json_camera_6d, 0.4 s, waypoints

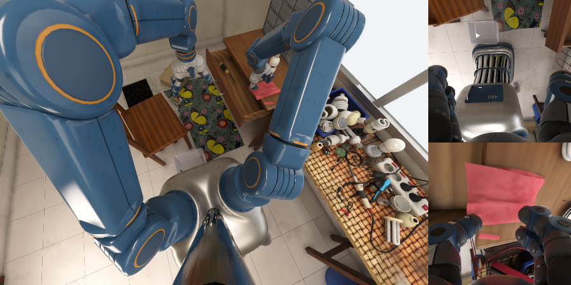R 254 -323 770, 37 19 91, 80 -57 -20, 41, tips 0 -32 116, 15 30 117, -15 32 117. L -84 -222 542, 0 36 93, 93 -34 13, 115, tips 0 72 116, 15 -71 117, -15 -71 117. Camera 812, 0 -36 -93
{"right": {"position": [0.254, -0.323, 0.770], "rotation": [-0.481, -0.800, 0.360, 0.796, -0.570, -0.204], "gripper": 0.041, "thumb": [0.000, -0.032, 0.116], "index": [0.015, 0.030, 0.117], "middle": [-0.015, 0.032, 0.117]}, "left": {"position": [-0.084, -0.222, 0.542], "rotation": [-0.362, -0.869, 0.338, 0.932, -0.337, 0.132], "gripper": 0.115, "thumb": [0.000, 0.072, 0.116], "index": [0.015, -0.071, 0.117], "middle": [-0.015, -0.071, 0.117]}}

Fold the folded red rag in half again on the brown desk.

{"right": {"position": [0.210, -0.297, 0.790], "rotation": [-0.375, -0.859, 0.348, 0.611, -0.511, -0.605], "gripper": 0.035, "thumb": [0.000, -0.029, 0.115], "index": [0.015, 0.028, 0.117], "middle": [-0.015, 0.029, 0.117]}, "left": {"position": [-0.084, -0.222, 0.543], "rotation": [-0.362, -0.869, 0.338, 0.932, -0.337, 0.131], "gripper": 0.115, "thumb": [0.000, 0.072, 0.116], "index": [0.015, -0.071, 0.117], "middle": [-0.015, -0.071, 0.117]}}
